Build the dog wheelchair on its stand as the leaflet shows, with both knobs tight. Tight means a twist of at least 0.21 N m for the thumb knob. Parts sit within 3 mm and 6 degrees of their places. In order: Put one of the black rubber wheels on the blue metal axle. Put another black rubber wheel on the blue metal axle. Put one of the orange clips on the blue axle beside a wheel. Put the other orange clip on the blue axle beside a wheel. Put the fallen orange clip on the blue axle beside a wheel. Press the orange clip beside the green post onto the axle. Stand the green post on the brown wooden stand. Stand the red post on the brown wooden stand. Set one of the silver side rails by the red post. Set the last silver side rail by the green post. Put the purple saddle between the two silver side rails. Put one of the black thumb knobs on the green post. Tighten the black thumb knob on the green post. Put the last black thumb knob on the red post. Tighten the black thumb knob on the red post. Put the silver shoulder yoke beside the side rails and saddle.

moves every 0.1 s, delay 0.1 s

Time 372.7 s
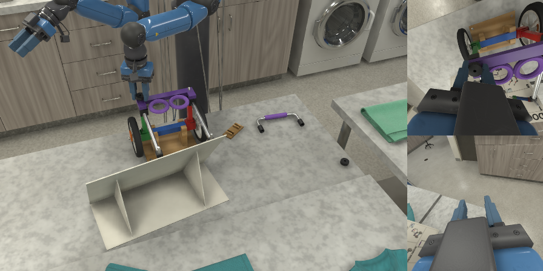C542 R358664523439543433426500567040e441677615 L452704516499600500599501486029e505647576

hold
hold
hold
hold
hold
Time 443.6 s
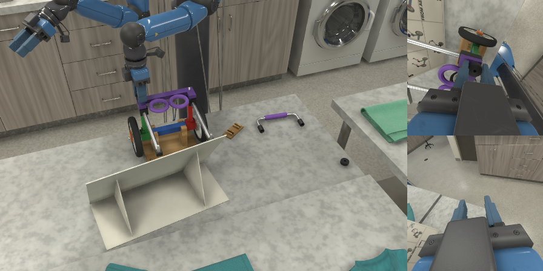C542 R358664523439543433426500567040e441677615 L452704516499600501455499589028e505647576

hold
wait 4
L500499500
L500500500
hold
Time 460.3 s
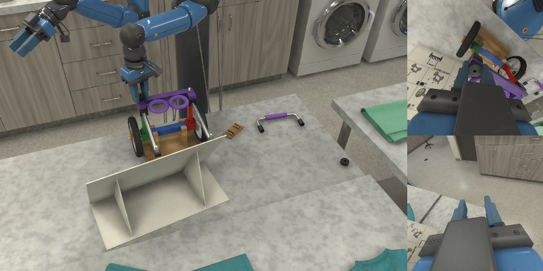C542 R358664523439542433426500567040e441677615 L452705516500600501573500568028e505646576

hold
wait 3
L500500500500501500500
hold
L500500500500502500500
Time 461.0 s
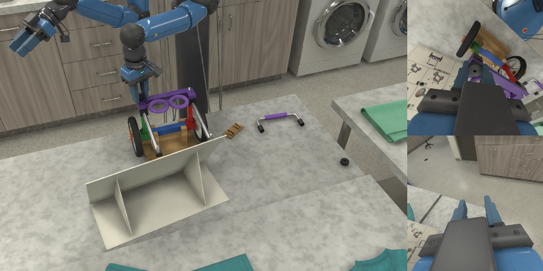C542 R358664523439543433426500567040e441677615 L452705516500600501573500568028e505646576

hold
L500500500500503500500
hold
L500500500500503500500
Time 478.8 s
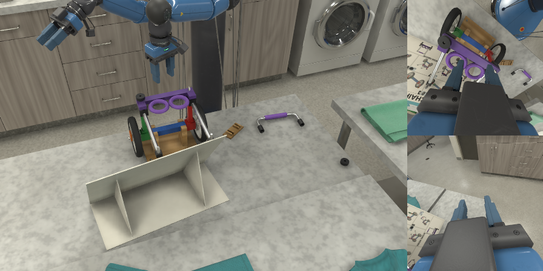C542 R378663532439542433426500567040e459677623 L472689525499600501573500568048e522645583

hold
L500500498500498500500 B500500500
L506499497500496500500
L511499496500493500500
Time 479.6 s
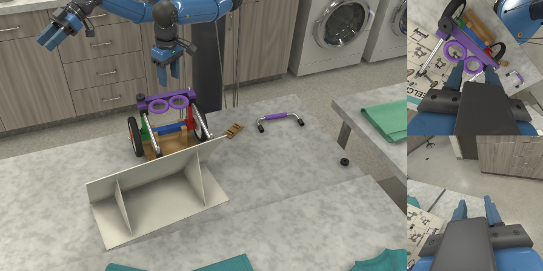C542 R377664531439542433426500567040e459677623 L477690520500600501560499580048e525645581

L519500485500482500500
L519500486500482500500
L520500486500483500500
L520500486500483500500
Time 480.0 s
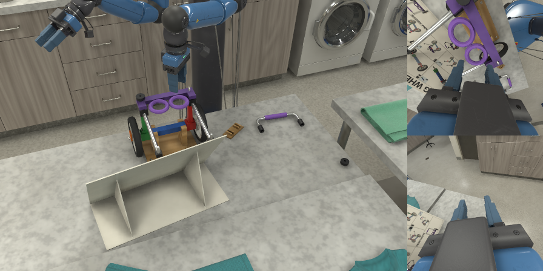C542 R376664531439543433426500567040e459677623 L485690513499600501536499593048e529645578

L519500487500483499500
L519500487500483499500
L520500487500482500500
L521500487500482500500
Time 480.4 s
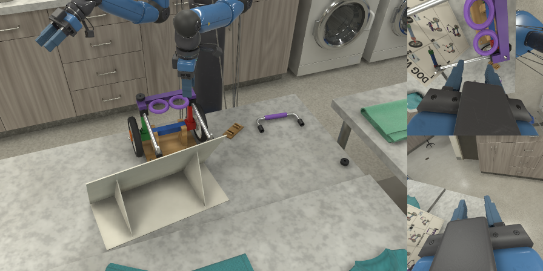C542 R376664531439543433426500567040e459677623 L494691507500600501510499600048e533645575

L521500488500483500500
L522499489500483500500
L523499489500483500500
L523500490500482500500
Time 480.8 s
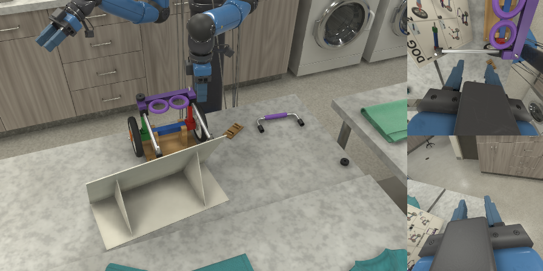C542 R376664531439543433426500567040e459677623 L504691502499600501482499598048e537644573

L523501491500482499500
L522500492500483499500
L522499492500483500500
L522500492500483500500
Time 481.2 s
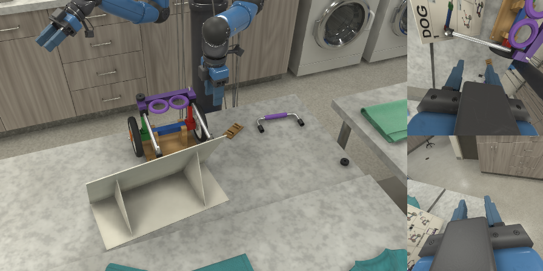C542 R376664531439543433426500567040e459677623 L513691498499600501456499590048e542645571

L523501491500482500500
L524500491500482500500
L523500492500483500500
L523501493500483499500
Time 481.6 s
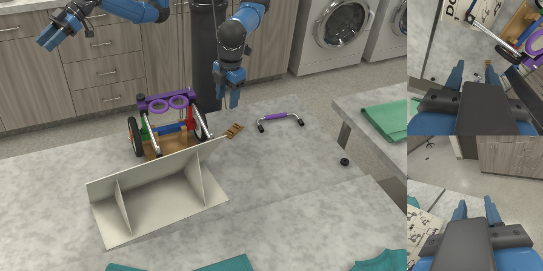C542 R376664531439543433426500567040e459677623 L524691494499600501433498575048e547644569

L524501493500483499500
L524501494500482500500
L525501495500482500500
L525501495500483500500
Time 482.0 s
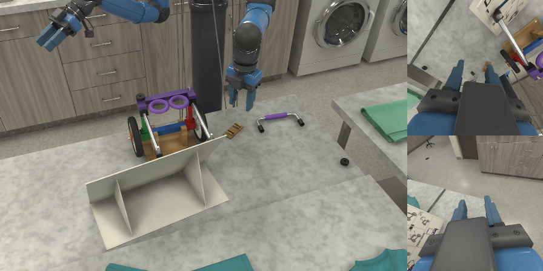C542 R376664531439543433426500567040e459677623 L534692491499600501416499554048e552644567

L525501495500483500500
L524500496500483500500
L522500496500484500500
L514500498500490500500
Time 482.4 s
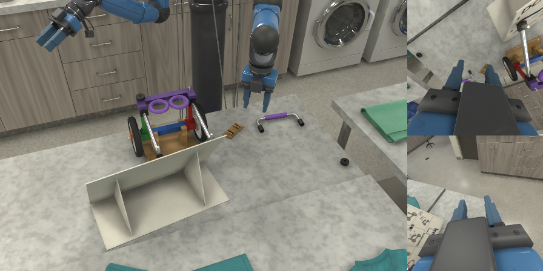C542 R376664531439543433426500567040e459677623 L545692488499600501405498530048e557644566

hold
hold
hold
L500500500
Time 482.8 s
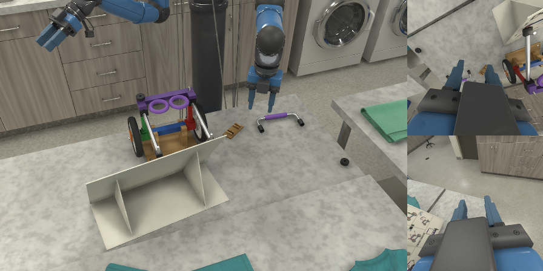C542 R376664531439543433426500567040e459677623 L548692488499600501403498524048e559644566

L502500500500499499500
L511501499500492500500
L520502498500485500500
L524502498500483500500
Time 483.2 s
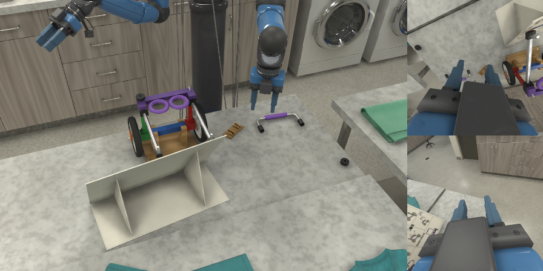C542 R376664531439543433426500567040e459677623 L551692488499600501401499516048e560645566

L525502498500483500500
L525502499500483500500
L525501499500482500500
L524501500500482500500
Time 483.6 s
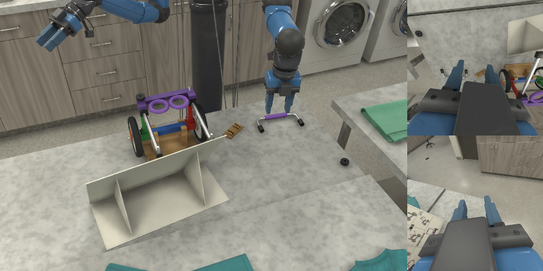C542 R377664531439543433426500567040e459677623 L562694487499600500401499489048e565645566

L525500500500483500500
L524501500500483499500
L524502500500482499500
L524502501500482500500
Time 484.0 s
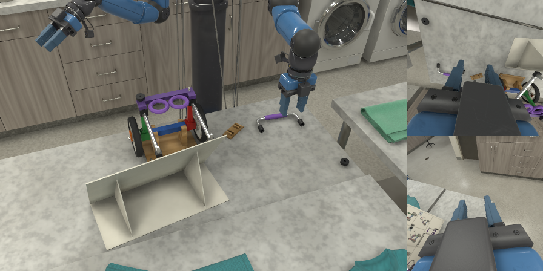C542 R376664531439543433426500567040e459677623 L573694487499600500407499462048e570645566

L524502501500483500500
L524503502500483500500
L524503502500483500500
L524503503500483500500
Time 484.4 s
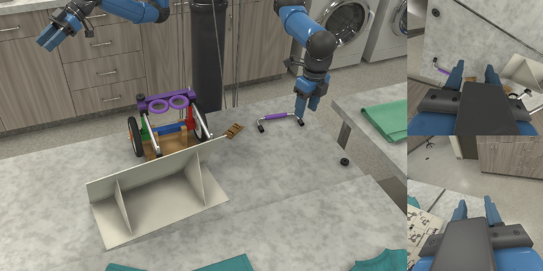C542 R376664531439543433426500567040e459677623 L584695487499600500421499439048e575645566

L523502503500482500500
L523502503500482500500
L524502504500483499500
L524501505500483499500
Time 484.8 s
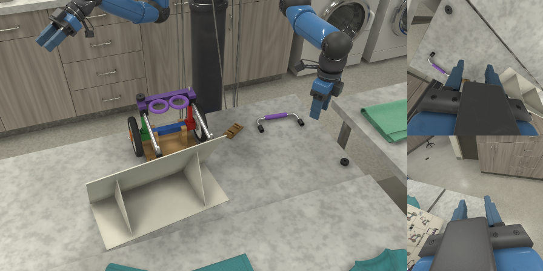C542 R376664531439543433426500567040e459677623 L594697488499600500441499419048e580645567

L524501505500482500500
L524502506500483500500
L525503506500483500500
L524503507500483500500
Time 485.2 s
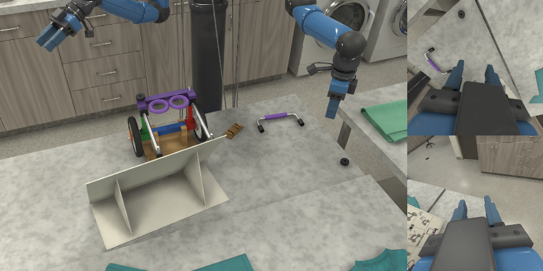C542 R376664531439543433426500567040e459677623 L605698491499600500464500407048e585645568

L524502507500482500500
L523503508500482500500
L523503508500483499500
L523503509500483499500
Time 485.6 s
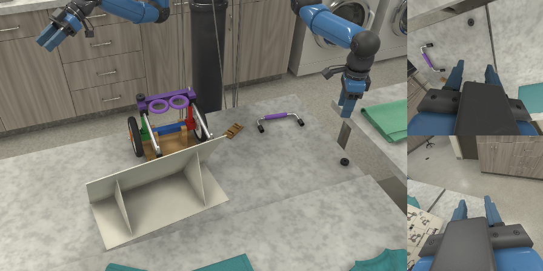C542 R376664531439543433426500567040e459677623 L616699494499600500491500400048e590645569

L523503509500483500500
L521502509500483500500
L519502508500484500500
L517502506500487500500
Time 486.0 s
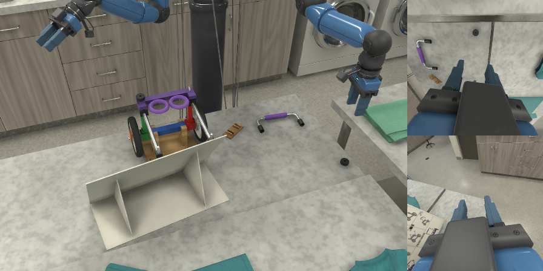C542 R376664531439543433426500567040e459677623 L626700498500600500518500402048e595645571

L515501505500489500500
L510500504500492500500
L506500502500496499500
L503500501500498499500
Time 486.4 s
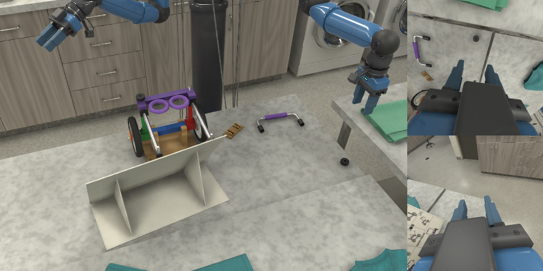C542 R377664531439542433426500567040e459677623 L631701499499600500532500405048e598645572

hold
hold
hold
R500502500 L500502500
R500507500e500508500 L500507500e500508500
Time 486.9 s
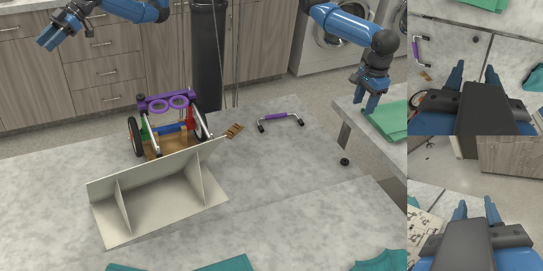C542 R376664531439542433426500567040e459677623 L632701500500600500533500406048e598645572

R500513501e500515500 L500512500e500515500
R500517500e500519500 L500517500e500520501
R500521500e501520501 L500521500e500520500
R500526500e502520502 L500526500e500521501
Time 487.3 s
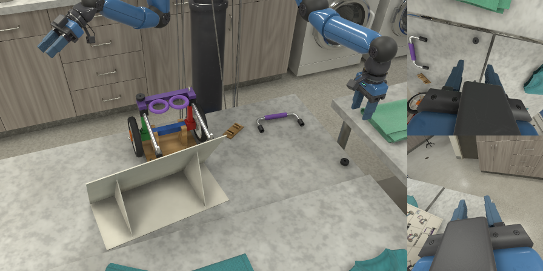C542 R376671531439542433426500567040e459683623 L632708500500600500533499406048e598650572

R500525500e502520502 L500525500e500521500
R500521500e500520500 L500521500e500520500
R500519501e500520500 L500519500e500520500
R500518501e500520499 L500518500e500520501
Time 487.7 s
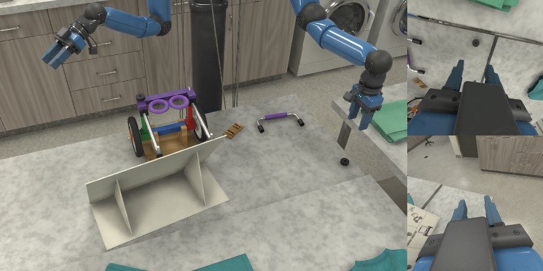C542 R377682531439543433426500567040e460692624 L632718500500600500533500406048e598659572

R500519500e500520500 L500519500e500521501
R500520500e500520500 L500520501e500521501
R500519500e500520500 L500519501e500520500
R500519500e500520500 L500519500e500520500
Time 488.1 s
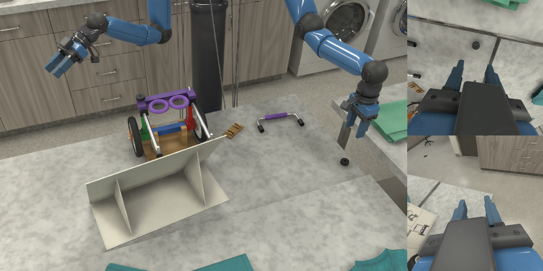C542 R377690531439542433426500567040e460701624 L632727500500600500533500406048e598668572

R500520500e500520500 L500520500e500520500
R500521500e500520500 L500520500e500520500
R500520500e500520500 L500520500e500520500
R500519500e500520500 L500519500e500520500
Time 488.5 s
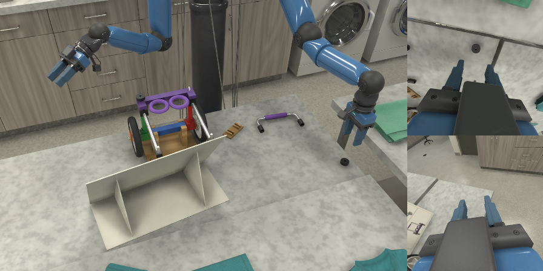C542 R377700531439543433426500567040e460710624 L632736500500600500533500406048e598677572

R500519501e500520500 L500519500e500520500
R500520501e500520500 L500520500e500520500
R500519500e500520500 L500519500e500520500
R500519500e499520499 L500519500e500520500
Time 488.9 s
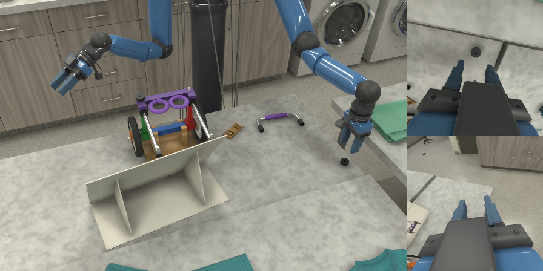C542 R377708531439543433426500567040e460719624 L632745500500600500533500406048e598686572

R500517500e499520499 L500517500e500521500
R500512500e498519497 L500512500e500519500
R500506500 L500506501
L500502501
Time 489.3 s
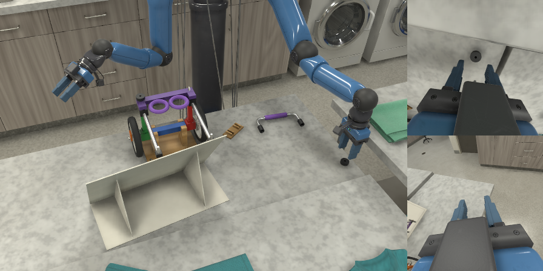C542 R377715531439543433426500567040e459728623 L632752500500600500533500406048e598695572

hold
hold
L500500500
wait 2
L500502500
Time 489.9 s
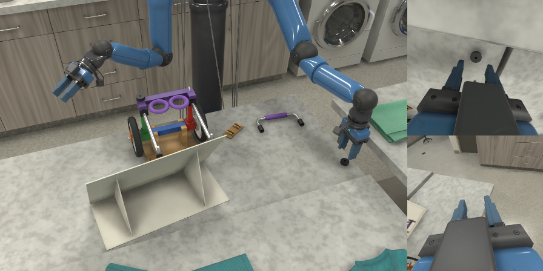C542 R377715531439543433426500567040e459728623 L632752500500600500533500406048e598696572

L501504501
L502507500
L502510500
L502513500
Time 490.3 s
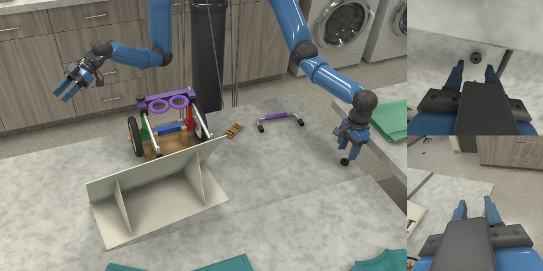C542 R377715531439543433426500567040e459728623 L632754500500600500533500406048e598695572

L502515500500500500503
L501515500
L500514500500500500497
L500512500
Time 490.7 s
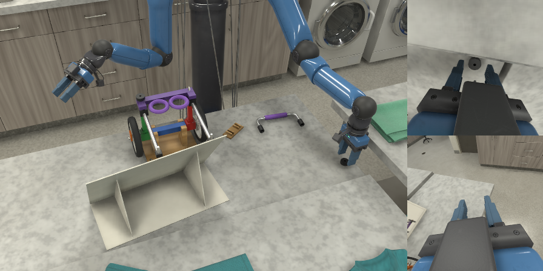C542 R377715531439543433426500567040e459728623 L633760500500600500533500406050e599694572

L500510500500500500493
L500508500
L500505500
L499503500
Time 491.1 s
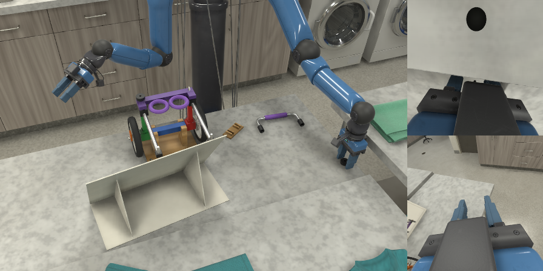C542 R377715531439543433426500567040e459728623 L633765500500600500533500406044e599693571

L499502500
L500501500
hold
hold
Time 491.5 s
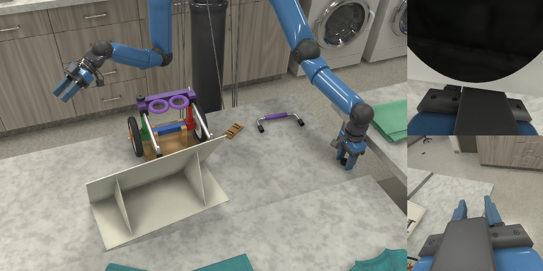C542 R377715531439543433426500567040e459728623 L633766500500600500533500406044e599693571

L500500500500500500495
hold
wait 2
L500500501500500500495
hold
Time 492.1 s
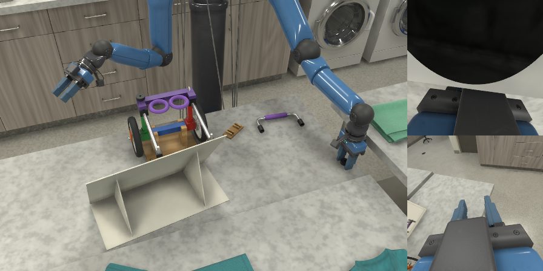C542 R377715531439543433426500567040e459728623 L633766499500600500533500406039e599693570

L500500500500500500495
L500499500
L500499500499500500495
hold
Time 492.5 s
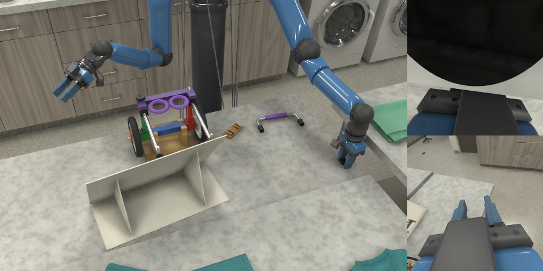C542 R377715531439543433426500567040e459728623 L633766500500600500533500406029e599693571

L500500500500500500495
hold
hold
hold
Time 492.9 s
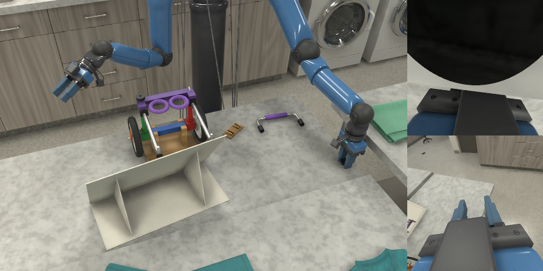C542 R377715531439543433426500567040e459728623 L633766500500600500533500406029e599693571

L500497500
L500495500
L500492501
L500488501
L500485500
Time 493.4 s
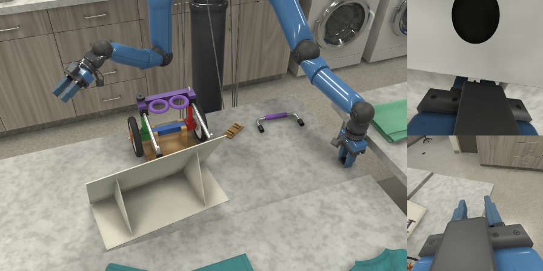C542 R377715531439543433426500567040e459728623 L633764500500600500533500406029e599694571

L500483500
L500481500
L499480500
L499483500
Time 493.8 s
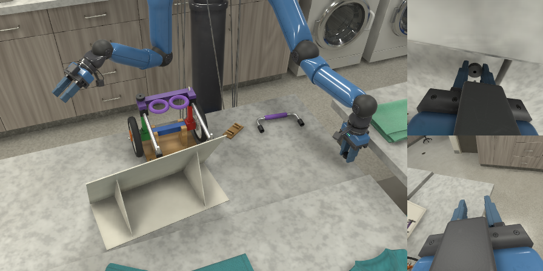C542 R377715531439543433426500567040e459728623 L633757499500600499533499406029e599695572

L500487500
L501491500
L501495500
L500498500
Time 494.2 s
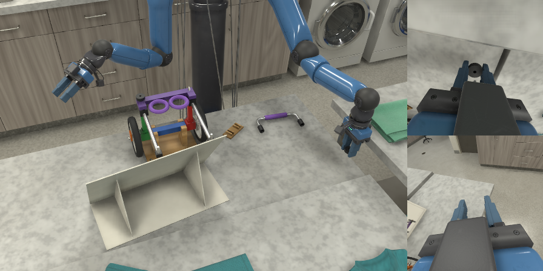C542 R377715531439543433426500567040e459728623 L633751499500600500533500406029e599695572

hold
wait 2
L500499500
R500497500 L500497500
R500492500e499494499 L500492500e501493499
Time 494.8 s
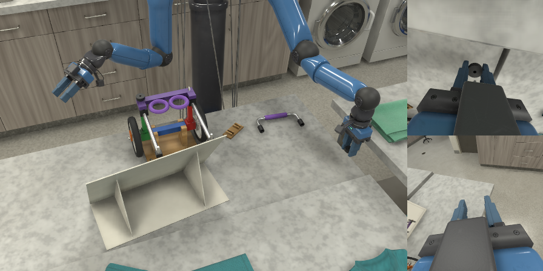C542 R377715531439543433426500567040e459728623 L633750499500600500533500406029e599695572

R500487501e500487500 L500486500e500486499
R500482501e500482501 L500481500e500481499
R500478501e499480499 L500478501e500480500
R500474500e498479498 L500474501e500479500
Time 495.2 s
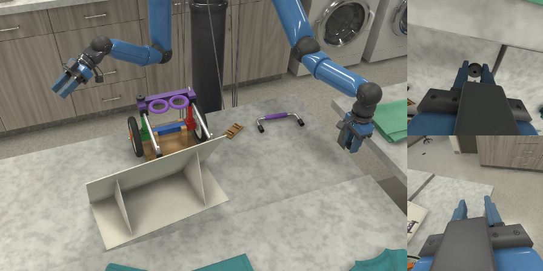C542 R377710531439543433426500567040e459723623 L633745499500600500533500406029e599690572

R500475500e498479498 L500475500e500478500
R500479500e500480500 L500479500e500478499
R500480500e500480500 L500480500e500479500
R500480500e500480500 L500480500e500480500
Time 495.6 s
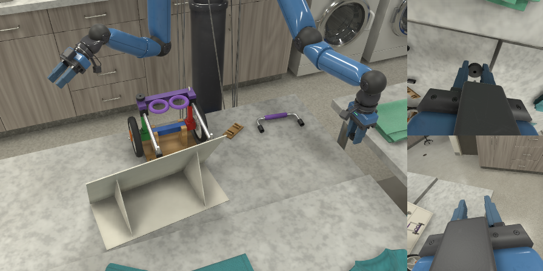C542 R377699531439543433426500567040e459714622 L633734499500600500533500406029e599680572

R500481501e500480500 L500481501e500480500
R500480501e500480500 L499480501e500480500
R500479500e500480500 L500479500e500479500
R500479500e500480500 L500479500e500479499
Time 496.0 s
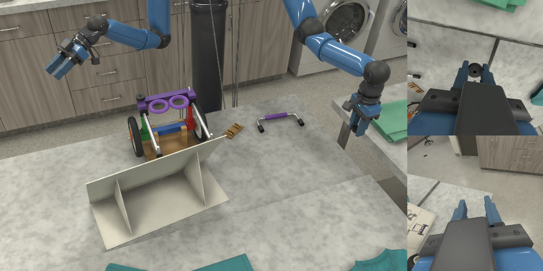C542 R377690531439543433426500567040e459705622 L633725499500600500533500406029e599671572

R500481500e500480500 L500480500e500480500
R500481500e500480500 L500481500e500480500
R500480500e500480500 L500481501e500480500
R500479500e500480500 L500479501e500479500
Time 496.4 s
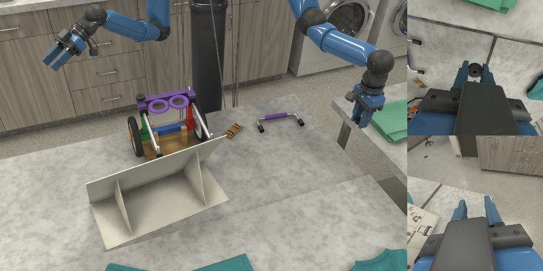C542 R377681531439543433426500567040e459696622 L633716499500600500533500406029e599662572

R500479501e500480500 L500479500e500479500
R499480501e500480500 L500480500e500479499
R499480500e500480500 L499480500e500479500
R500480500e500479500 L500480500e500479500
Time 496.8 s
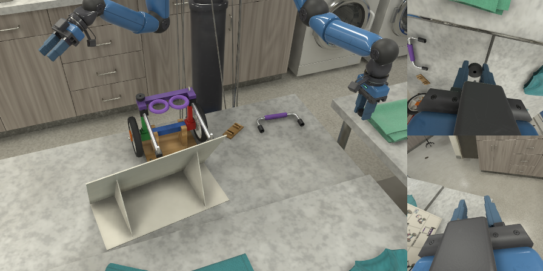C542 R376672531439543433426500567040e459687622 L633707499500600500533500406029e599653572

R500483500e502480502 L500483500e500479500
R500488500e502482503 L500487501e500482500
R500493501 L500493501
hold
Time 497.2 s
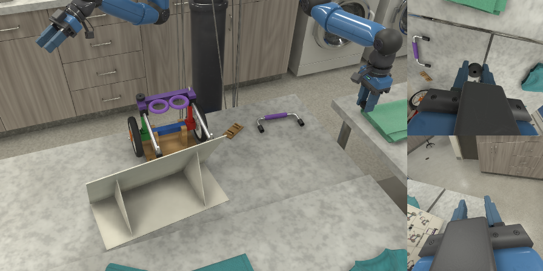C542 R376664531439542433426500567040e459678623 L633699499500600500533500406029e599644572

R500499500
R500499499 L500498499
hold
hold
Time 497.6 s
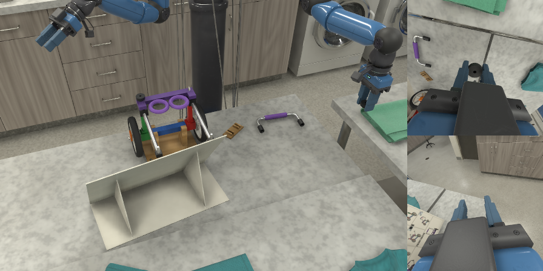C542 R376664531439543433426500567040e459677623 L633699499500600500533500406029e599644572

L496499499500501500500
L490499498500503500500
L482499496500504500500
L475499494500506500500
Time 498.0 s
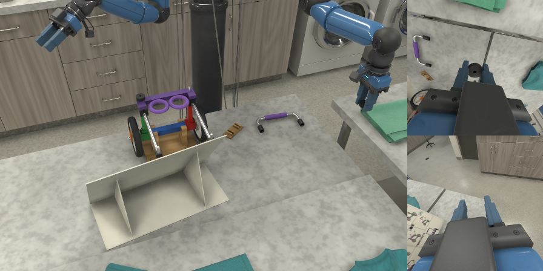C542 R377664531439542433426500567040e459677623 L631699499500600500531500405029e598644572

L468499492500508500500
L462499491500509500500
L458499491500510501500
L457499492500510501500
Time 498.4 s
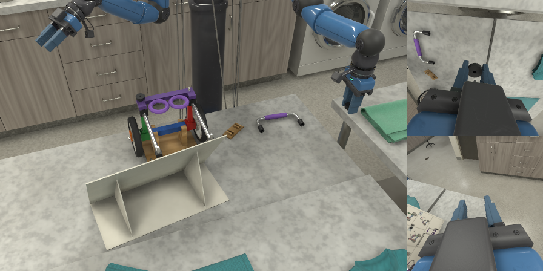C542 R377664531439543433426500567040e459677623 L617699495500600500520500402029e591647571

L457498494500510500500
L457498495500510500500
L456499497500511500500
L455500499501511500500
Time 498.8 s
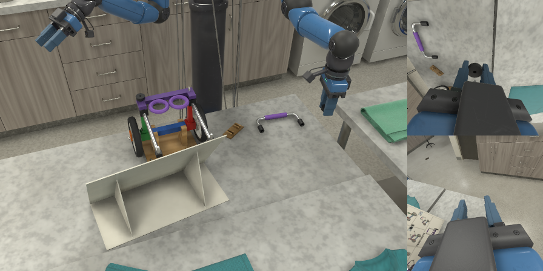C542 R376664531439543433426500567040e459677623 L598698492500600500505500400029e582649570

L455500500501510500500
L456500501500510501500
L456500502500511501500
L455499504500511500500
